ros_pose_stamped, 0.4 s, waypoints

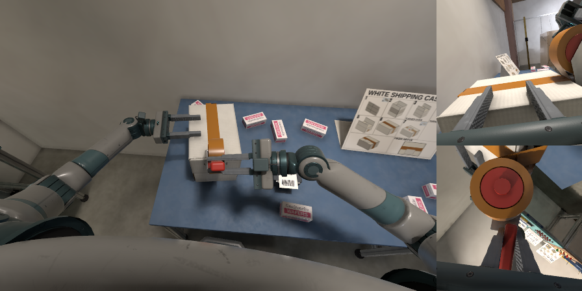R 365 61 1122, -2 96 -27, -85 -16 -51, 22. L 583 157 1011, 21 -98 -2, -98 -21 0, 70. Base. Head 8 58. Camera 120 9 1625, 53 7 -85, 14 -99 0
right_pose: {position: {x: 0.3653, y: 0.0606, z: 1.1223}, orientation: {x: -0.701, y: 0.380, z: 0.298, w: 0.525}}
right_gripper: {position: 0.0222}
left_pose: {position: {x: 0.5832, y: 0.1566, z: 1.0108}, orientation: {x: 0.555, y: -0.449, z: 0.544, w: 0.440}}
left_gripper: {position: 0.0703}
base: {forward: 0.0000, left: 0.0000, turn_left: 0.000}
head: {pan: 0.139, tilt: 1.011}

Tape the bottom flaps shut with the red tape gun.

right_pose: {position: {x: 0.3494, y: 0.0567, z: 1.1249}, orientation: {x: -0.703, y: 0.373, z: 0.289, w: 0.531}}
right_gripper: {position: 0.0143}
left_pose: {position: {x: 0.5827, y: 0.1567, z: 1.0038}, orientation: {x: 0.556, y: -0.451, z: 0.542, w: 0.440}}
base: {forward: 0.0001, left: 0.0000, turn_left: 0.000}
